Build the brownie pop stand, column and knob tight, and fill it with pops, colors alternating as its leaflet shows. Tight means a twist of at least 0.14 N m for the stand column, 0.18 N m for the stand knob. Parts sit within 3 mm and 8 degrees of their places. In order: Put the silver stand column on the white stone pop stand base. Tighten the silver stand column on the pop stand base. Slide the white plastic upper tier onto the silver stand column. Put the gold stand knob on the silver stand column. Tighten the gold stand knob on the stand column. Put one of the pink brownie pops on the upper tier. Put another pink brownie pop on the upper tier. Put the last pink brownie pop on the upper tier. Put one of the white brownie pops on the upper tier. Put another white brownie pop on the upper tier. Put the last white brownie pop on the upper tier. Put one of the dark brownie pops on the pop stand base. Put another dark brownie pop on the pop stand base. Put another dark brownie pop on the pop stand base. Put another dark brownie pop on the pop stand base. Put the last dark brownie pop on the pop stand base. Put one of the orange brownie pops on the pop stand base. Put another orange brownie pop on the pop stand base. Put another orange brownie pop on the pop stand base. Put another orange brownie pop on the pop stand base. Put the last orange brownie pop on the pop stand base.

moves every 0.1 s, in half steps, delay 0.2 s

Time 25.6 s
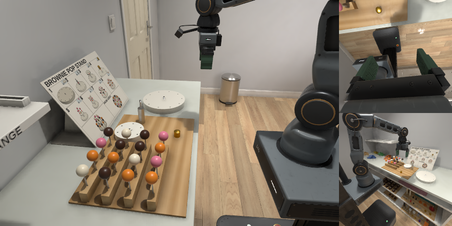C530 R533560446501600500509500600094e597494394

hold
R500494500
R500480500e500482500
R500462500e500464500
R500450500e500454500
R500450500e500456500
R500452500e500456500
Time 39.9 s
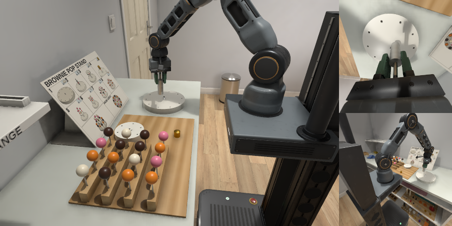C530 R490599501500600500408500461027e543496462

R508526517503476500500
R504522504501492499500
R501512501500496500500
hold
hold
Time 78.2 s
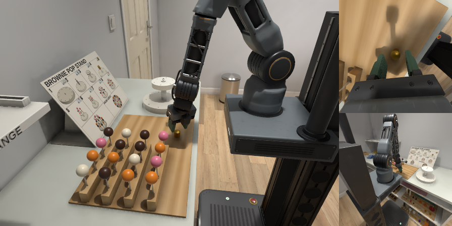C530 R507620432487595528590500543045e539492423

R499536501
R501522501
R500508500
hold
R500498500500500500460
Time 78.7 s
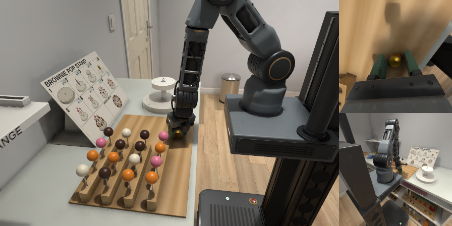C530 R506628433487595528590500543045e532498422

R500500500500500500460
R500500500500500500460
hold
R500500500500500500460
hold
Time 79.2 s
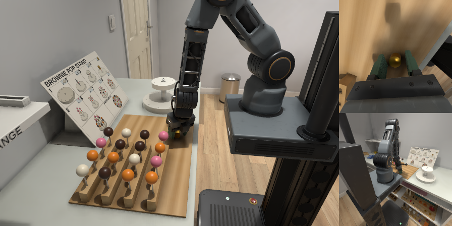C530 R506628433487595528590500543037e532498422

hold
hold
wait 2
R500492500
R500484500
R500476500
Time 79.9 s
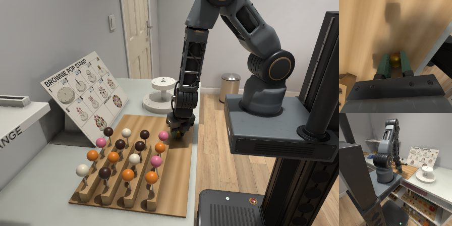C530 R506628433487595528590500543025e532498422

R500470500
R497452503500498500500
R494438508500492500500
R480428528500472500500
R464430546500454500500
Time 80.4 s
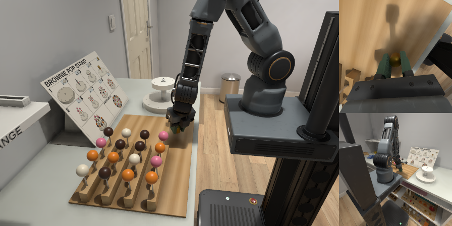C530 R506619433486595528590500544025e542490424

R454446559500442500500
R451466561501438501500
R457478556503444500500
R464482546503454500500
R470482538503460500500
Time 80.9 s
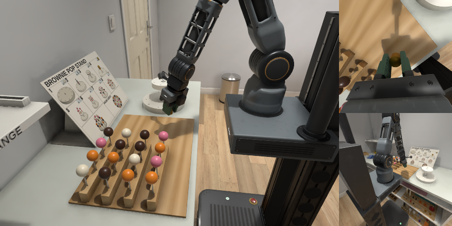C530 R496606446476595519563501578025e551485434

R471484536501460501500
R470484538501460501500
R471484539501460499500
R471484539501460499500
R471484539501460501500
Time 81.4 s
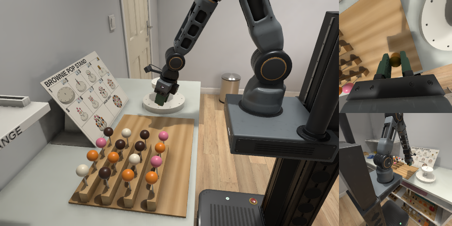C530 R488602456470595510531500595025e550485440

R467482546501452501500
R462480553500444500500
R461476560501436499500
R466474566503432500500
R480472569501428501500
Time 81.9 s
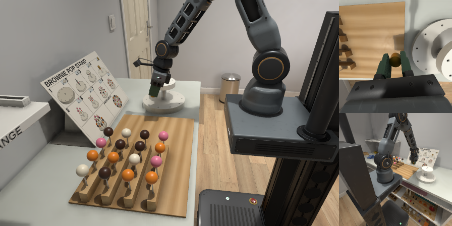C530 R479597468469595496489501599025e547488448

R493474571501426501500
R509474572503426500500
R524474571501426499500
R538472571501426499500
R548472573500426500500
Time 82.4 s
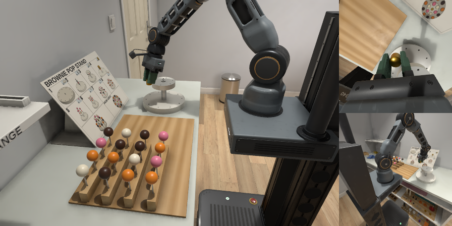C530 R477590486477595479431500572025e545493459

R554476570500428500500
R554480567501432499500
R543494553503448500500
R522512529500470500500
R507522510500488500500
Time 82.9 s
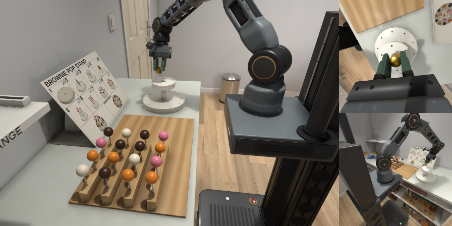C530 R490584504494595470402500517025e547497468

R500518503
R501508501
hold
hold
R500500500500498500500
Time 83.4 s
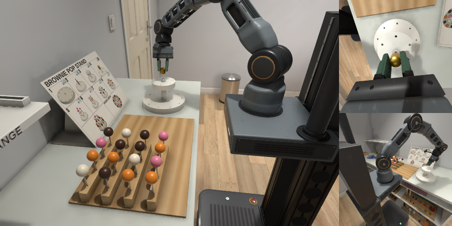C530 R492588507497595469400500509025e546499470

hold
hold
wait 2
R499502499
R499506499
R501508499
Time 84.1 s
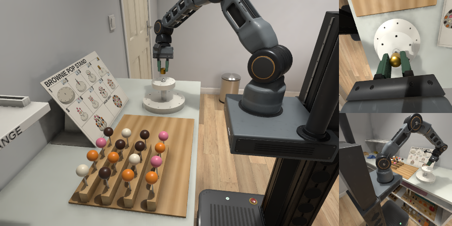C530 R492588507497595469400499508025e546499470

R501508499
R501508499
R501510499499500499500
R500510500
R500510500
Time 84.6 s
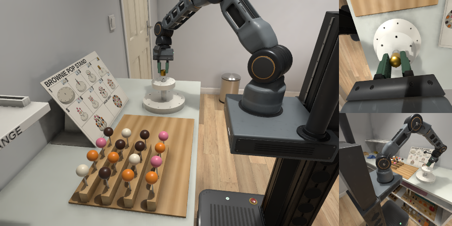C530 R492591506497595469400500508025e545500470

R500510500501500499500
R500512500
R500512500
R500512500
R501510499
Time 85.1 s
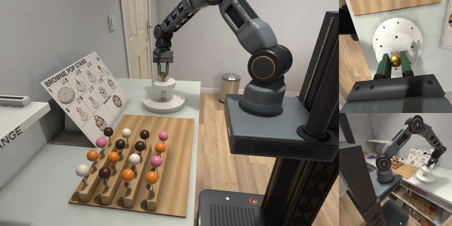C530 R492594506498595469400501508025e544501471

R500510500
R500510500
R500510500
hold
R500500500
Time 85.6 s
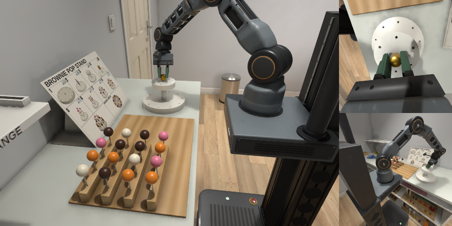C530 R492596506498595469400501508025e543502472

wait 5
R499500499
R499498499
hold
R499500499
R499504499
hold
hold
R499500499
hold
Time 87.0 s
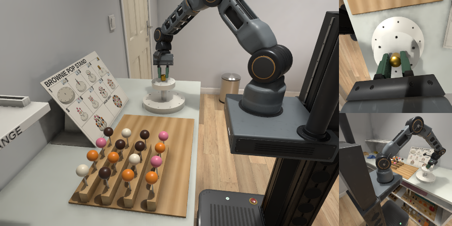C530 R492596506499595469400501508025e543502472

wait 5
R499498496
R499500496
R499502496
R499504496
hold
hold
hold
hold
R497506497
R497508497
R497510497
hold
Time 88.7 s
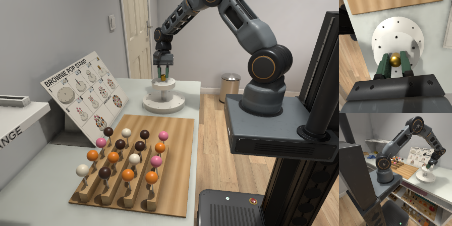C530 R492596506499595469400501508025e543502472

R499500499
hold
hold
R497500497
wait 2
R496494496
R496488496500500503500
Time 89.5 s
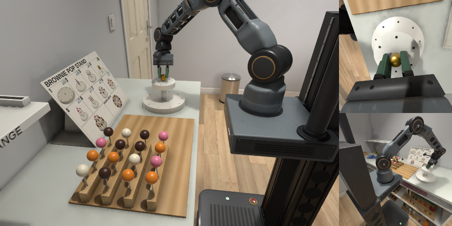C530 R492596506499595469400501508025e543502472

R496480496
R497468497500498503500
R499454499500488503500
R500460500499474501500
R499468501499456499500
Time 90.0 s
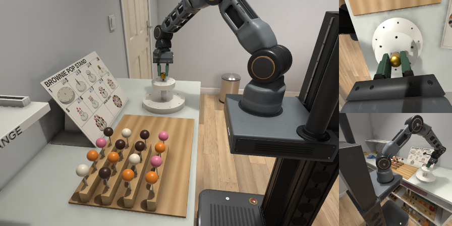C530 R492591506498595469400500504025e544500470

R501472501500442500500
R501478501500436500500
R501486501500440500500
R500502503501460499500
R501516501501482499500
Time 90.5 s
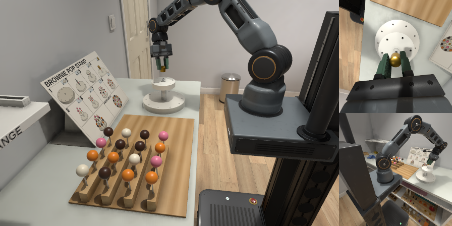C530 R492585506513595471410499457025e542501469

R500516500500494500500
R500510500
hold
hold
R500500500
